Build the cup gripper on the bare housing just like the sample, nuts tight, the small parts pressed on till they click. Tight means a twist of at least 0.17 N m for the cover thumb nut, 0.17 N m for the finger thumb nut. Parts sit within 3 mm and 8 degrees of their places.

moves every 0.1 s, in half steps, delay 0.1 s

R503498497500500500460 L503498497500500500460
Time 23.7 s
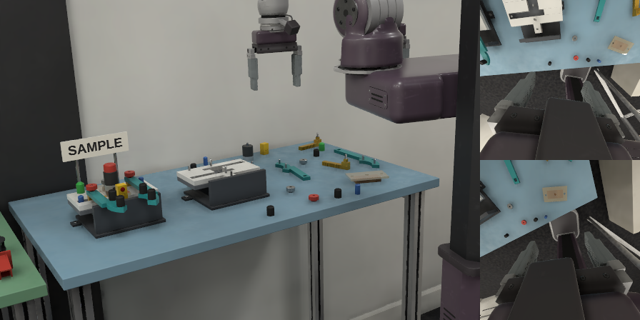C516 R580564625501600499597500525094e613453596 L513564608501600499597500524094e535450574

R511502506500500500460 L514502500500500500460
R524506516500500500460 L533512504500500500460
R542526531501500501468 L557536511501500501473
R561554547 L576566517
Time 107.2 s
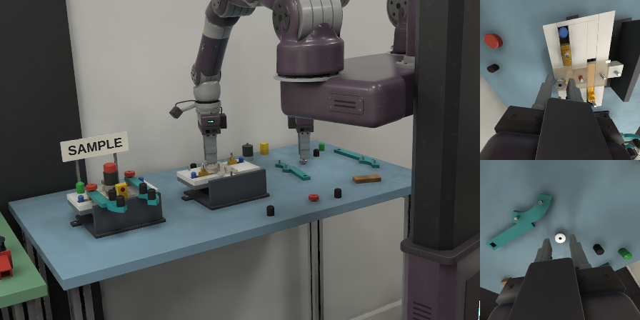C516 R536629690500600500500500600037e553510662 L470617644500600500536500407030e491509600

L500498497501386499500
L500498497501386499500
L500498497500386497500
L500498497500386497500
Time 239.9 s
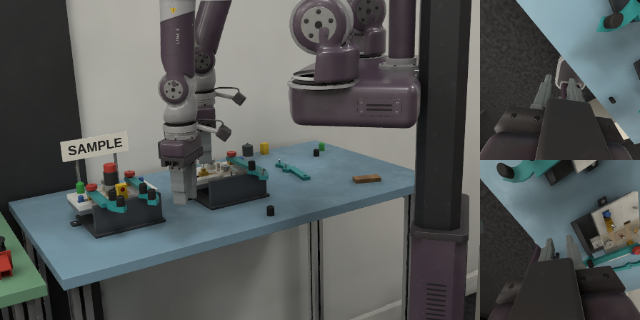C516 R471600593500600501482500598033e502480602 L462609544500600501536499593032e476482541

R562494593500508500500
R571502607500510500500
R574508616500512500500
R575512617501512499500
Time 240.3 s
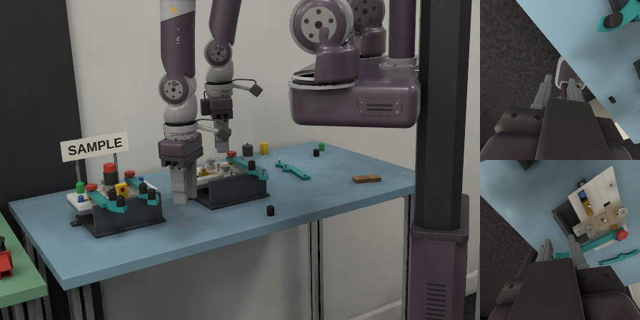C516 R482599609500600499487500599033e505476612 L462609545500600501536499593032e476482541

R575514617501510499500
R575514617501510499500
R577516616501512499500
R579518619503512500500
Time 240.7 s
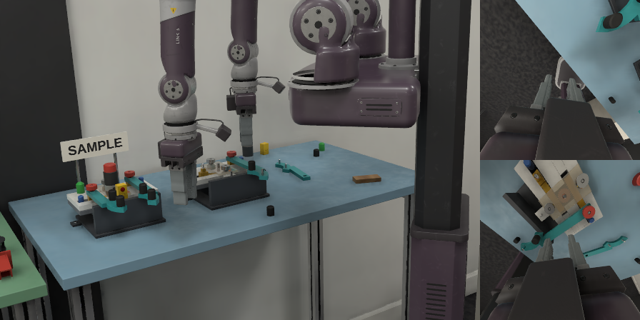C516 R496602634500600499495501600033e509476631 L462609545500600501536499593032e476482541

R578520617501512501500
R575518614500510500500
R572518617501510499500
R571516621501512499500
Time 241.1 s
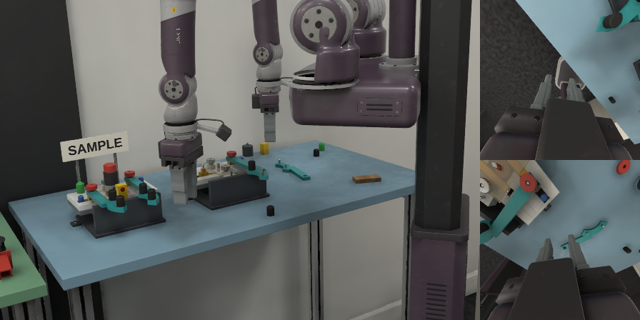C516 R512606657500600499503501600033e517480655 L462608545500600501536499593032e476482541

R571516621501512499500
R571518621501512499500
R571518621501510499500
R571520621503510500500
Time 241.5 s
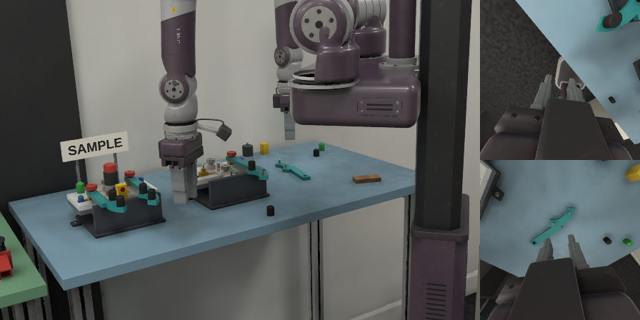C516 R527611681500600499511501599033e531485675 L462608545500600501536499593032e476482541

R570522623503512500500
R571524619501512501500
R575528612501510499500
R572532606501510499500
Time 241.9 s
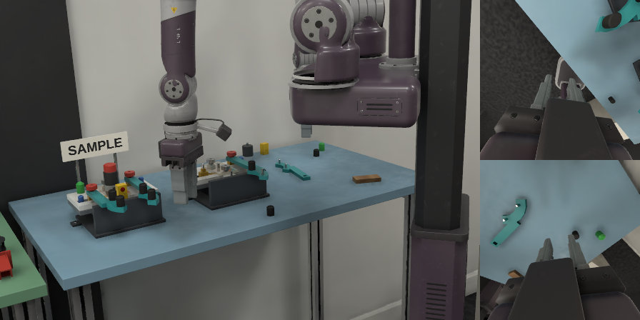C516 R543618708499600499520501598033e550495690 L462608545500600501536499593032e476482541

R564536595504510499500
R547534569504508499500
R528528542
R514514520501502499500
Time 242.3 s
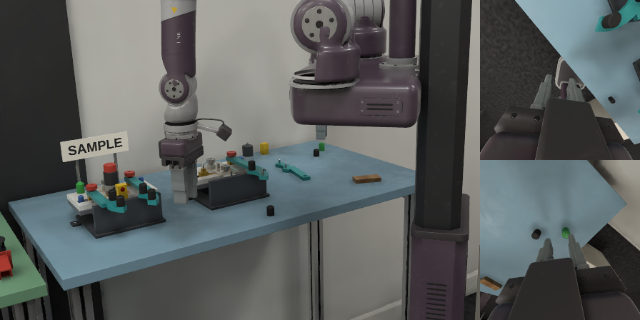C516 R555625726499600499525501597033e558507694 L462608545500600500536500593032e476482541

hold
hold
hold
hold
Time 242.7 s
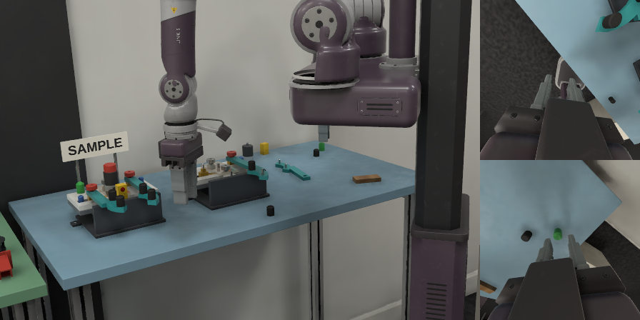C516 R556626727500600499526501597033e558508694 L462608545500600501536499593032e475482541

hold
hold
R499498496
hold
hold
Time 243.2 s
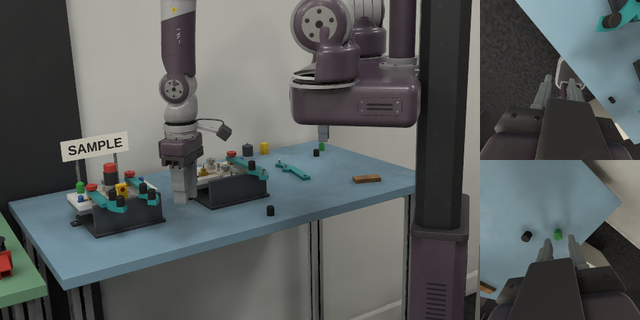C516 R555627727500600500526500597033e558508694 L462608545500600500536500593032e475482541

hold
R494502497
R490508496
R492514494
R499516496
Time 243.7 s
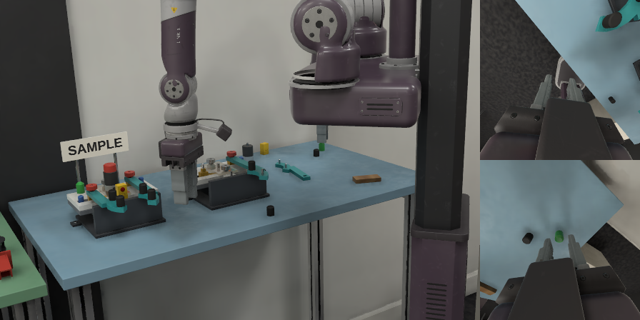C516 R554628727500600499526501597033e557510694 L462608545500600500536499593032e475482541

R501518499
R503518497
R501514499
R500508497
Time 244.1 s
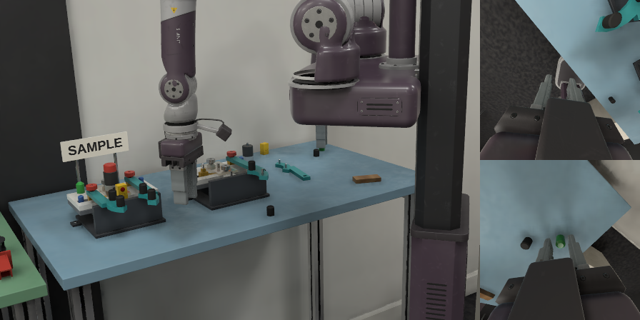C516 R554632727500600499526501597033e557514695 L462608545500600500536500593032e476482541

R500502497
R501498499503500500467
hold
hold
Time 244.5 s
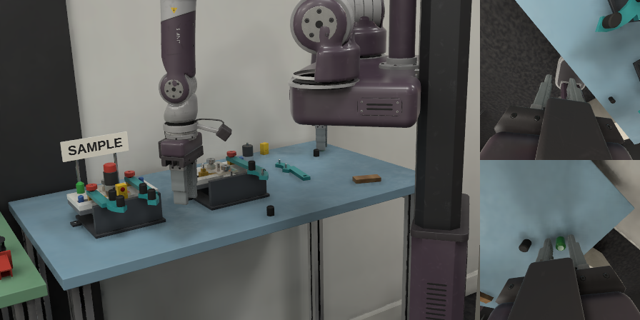C516 R554633727500600500526500597018e557514695 L462608545500600500536499593032e475482541

hold
R500494497
R496480493
R489462486
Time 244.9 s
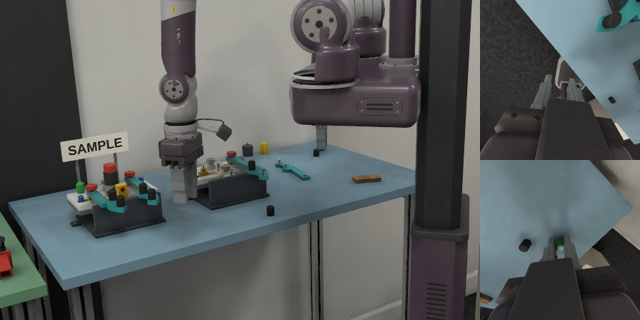C516 R553632726500600501526499597018e557512695 L462608545500600500536500593032e475482541

R466450466
R442448445
R423450427
R414454417
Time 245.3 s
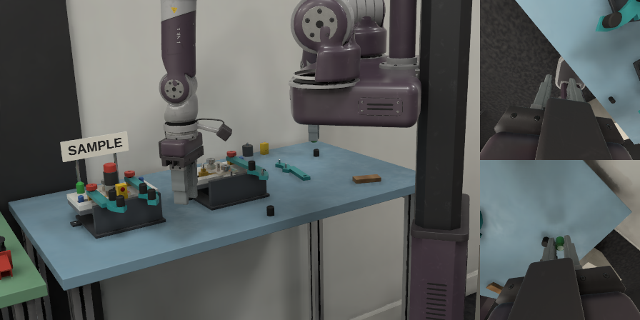C516 R545623719501600501526499597018e551503692 L462608545500600500536500593032e475483541

R408462411
R406468410497500503500
R404470410
R405472411
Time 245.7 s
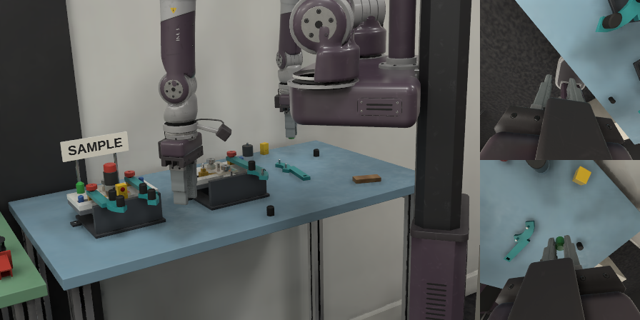C516 R526615701500600501526499597018e536492684 L462609545500600500536500593032e475482541

R404474407
R404478407
R404480407
R404482407
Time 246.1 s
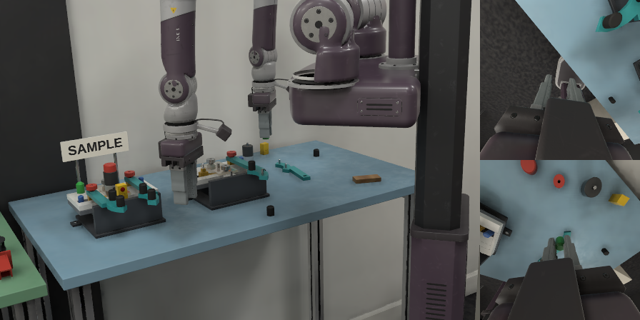C516 R506610682500600501526499597018e520486671 L462609545500600500536500593032e475482541

R404484407
R404488407
R401490407
R401492407497500503500
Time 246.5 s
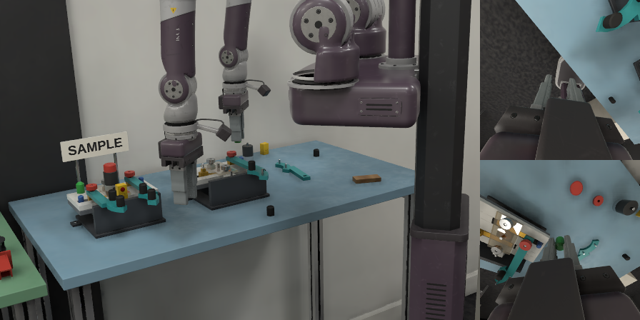C516 R486608663501600501526498597018e506484654 L462609545500600501536499593032e476482541

R402498408
R405504408
R414510417
R425518428
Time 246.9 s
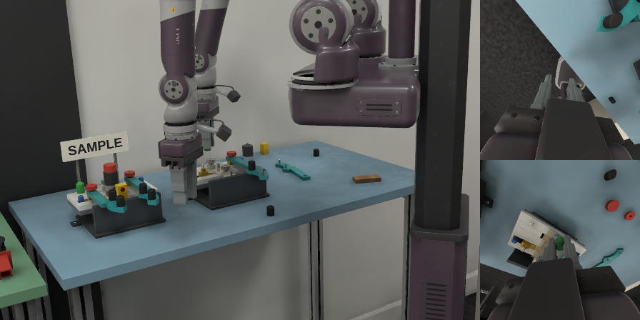C516 R464608643501600501526499597018e494488635 L462609545500600501536499593032e476482541

R450526451
R472528472
R489518489
hold
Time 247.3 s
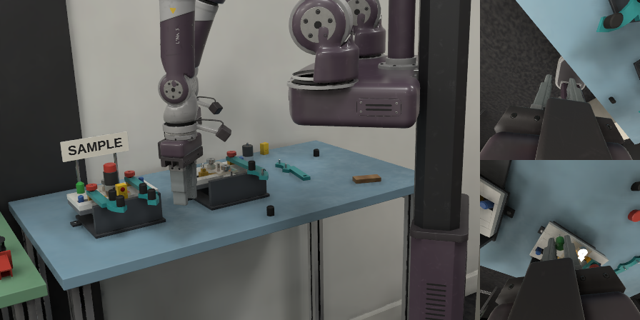C516 R456613636500600501526499597018e490494630 L462609545500600501536499593032e476482541

hold
hold
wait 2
R504498501
hold
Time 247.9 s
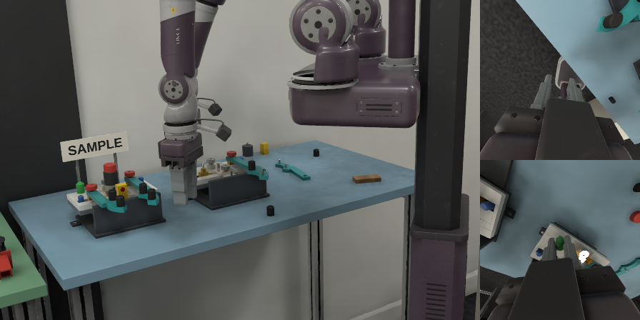C516 R456613636500600500526500597018e490495630 L462609545500600501536499593032e476482541

hold
hold
R501500499
R501506499
R500508500
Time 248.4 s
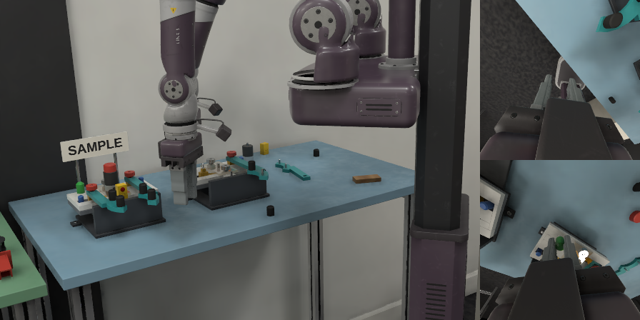C516 R456613636500600500526500597018e489495630 L462609545500600501536499593032e476482541

R500508500
R501506501
R503508500
R503508500
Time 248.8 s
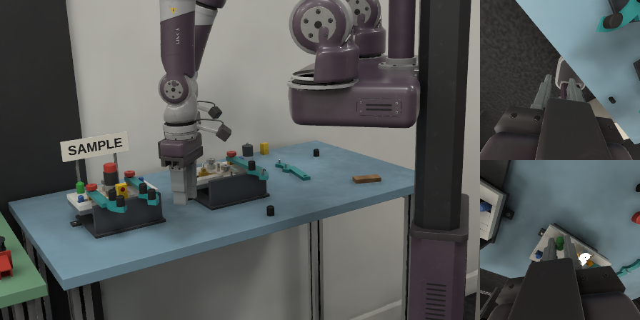C516 R456616636500600500526500597018e489497630 L462609545500600501536499593032e476482541

R503508500
R503508500
R503508500
R501508499
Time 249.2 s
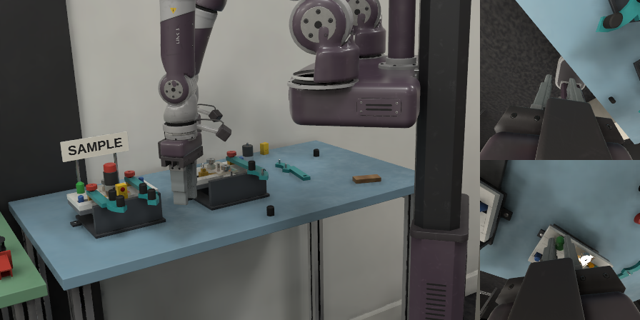C516 R456617636500600500526500597018e488498630 L462609545500600501536499593032e476482541

R503510500
R503512500
R501500501
hold
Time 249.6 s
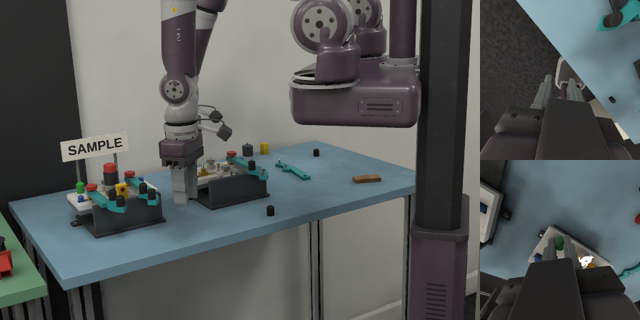C516 R456618636499600501526500597018e488499630 L463608545500600501536499593032e475483541

hold
hold
hold
hold
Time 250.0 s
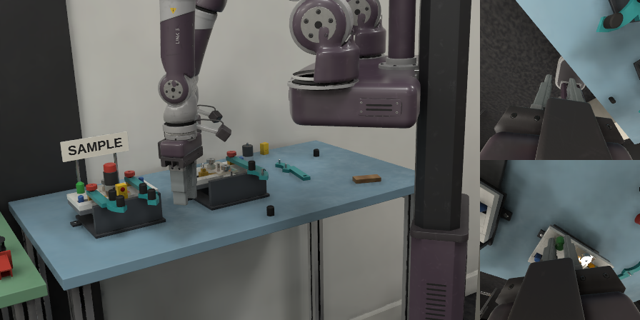C516 R456618636500600500526500597018e488499630 L462609545500600501536499593032e476482541

R503500500500500500514 L511488508500512500500
R503500500500500500509 L523480520499528501500
Re499502501 L540484540499548501500e533486532
R501492501e497500503 L557496556499562501500e548500542
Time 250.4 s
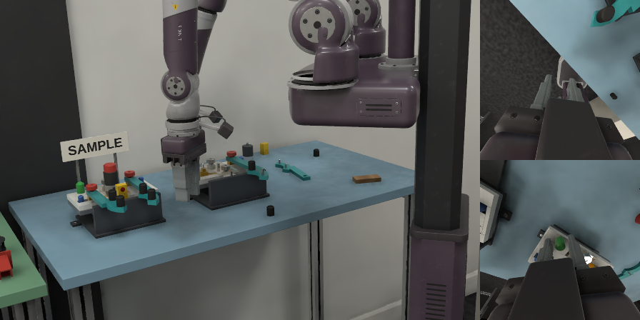C516 R456618636500600500526500597027e488499630 L465606547500600500548500588032e479480544

R503474500 L569508569500568500500
R507452501499496501509 L578518575499568499500
R527436510500478500500 L582526579499562499500
R551434520500458500500 L585532582500556500500
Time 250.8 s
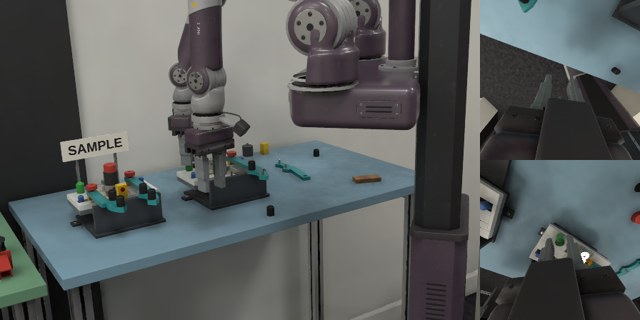C516 R457613636499600500525500597035e490494630 L477608560500600500580500560032e487481554

R574454528500440500500 L591540585501546501500
R589482535501428499500 L592548583501536501500
R596502539503424497500 L586554578500522500500
R595512541500422497500 L575556572500510500500
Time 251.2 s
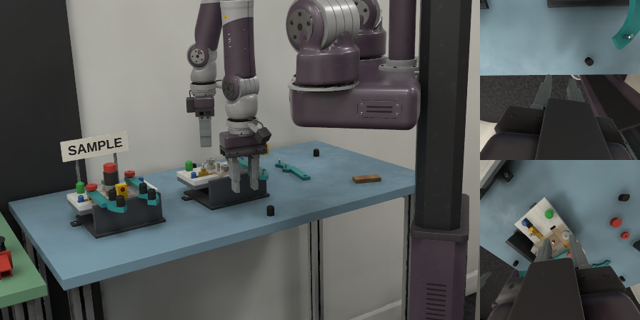C516 R470604641499600500485500599036e497482635 L495616577500600500596500529032e499489571

R595520538500422497500 L554550554
R595524535501424499500 L531538531503498500500
R595528532503422500500 L513522513
R593530534501424499500 Le523516446
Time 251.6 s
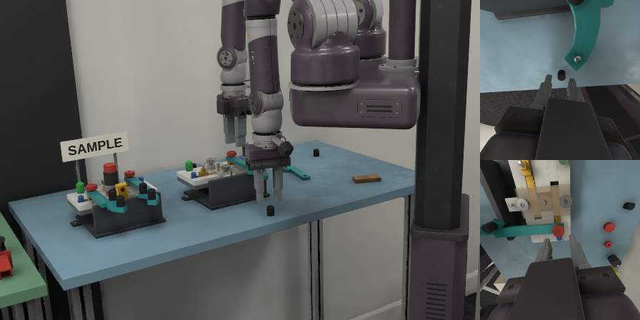C516 R490607650500600499435500576036e503482645 L506627588500600499597500525032e508500583

R592534535501424499500 Le518508448
R589536538501424499500 Le517508452
R591538537501426499500 Le517508455
R592544535503428497500 Le515508456
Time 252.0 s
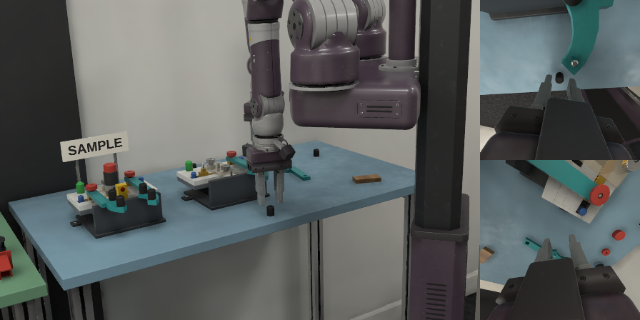C516 R511616659500600499403500523036e513490661 L507628588500600500597500526032e509501582

R585548531504432499500 Le517508458
R578550527503436500500 Le517508458
R555544518503454500500 Le517508458
R535538510501472499500 Le517508458
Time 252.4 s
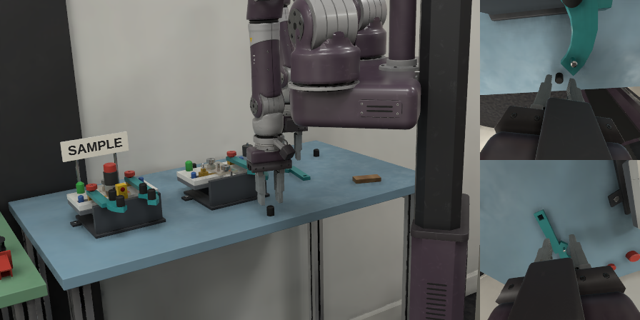C516 R527626665500600499403499477036e524501674 L507628588500600500597500526032e509501581

R517522503501488499500 Le517508458
Re585506378 Le517508458
Re580498374 Le517508458
Re580498374 L501498499
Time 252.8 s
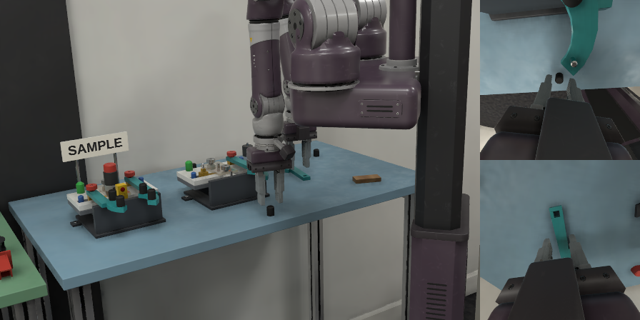C516 R530630666500600499405500469036e525504676 L507628588500600500597500526032e509501582

Re580498374 Le517508458
Re580498374 Le517508458
Re580498374 Le515508459
Re580498374 Le515508459
Re580498374 Le515508459
Re580498374 L500500497
R500500497 L499500496
Re580498374 Le514508458
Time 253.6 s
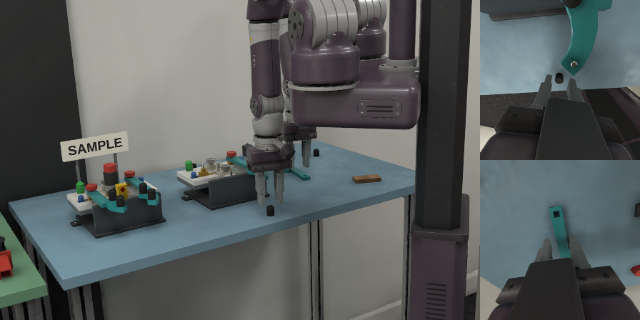C516 R530630666500600499405500469036e525504676 L507628589500600500597500526032e509501581

Re580498374 Le515506459
Re582496373 Le517506460
Re582496373 L503498497
Re582496373 Le517506460
Re582496373 Le517506460
Re582496373 Le514508460
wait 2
L501514496
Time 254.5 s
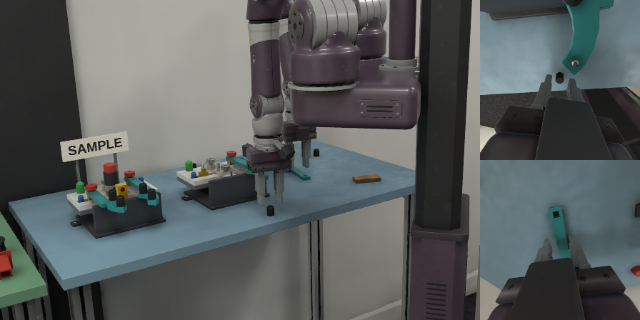C516 R530630666500600499405500469036e525504676 L506628588500600500597500526032e509501581

L501528496e493528518
L501528496
L501520496
L501510496
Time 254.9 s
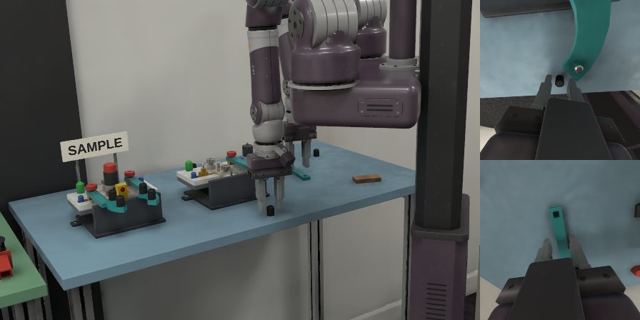C516 R530630666500600500405500469036e524504676 L507632588500600500597500526032e508505584

hold
hold
L501498499500500500467
hold
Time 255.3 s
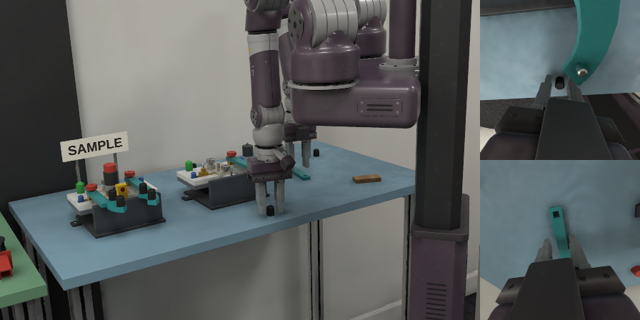C516 R530630666500600500405500469036e524504676 L507634588500600500597500526032e508506584

hold
hold
L500490497
L501474499e499476501
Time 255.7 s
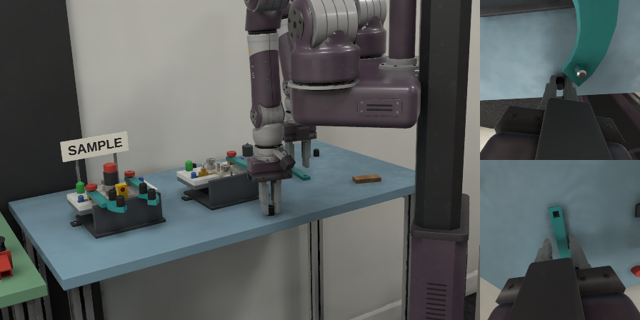C516 R530630666500600499405500469036e524504676 L507633588500600500597500526017e508506584

L500454506500504500500
L499436516500508500500
L494420528500514500500
L492410542500520500500
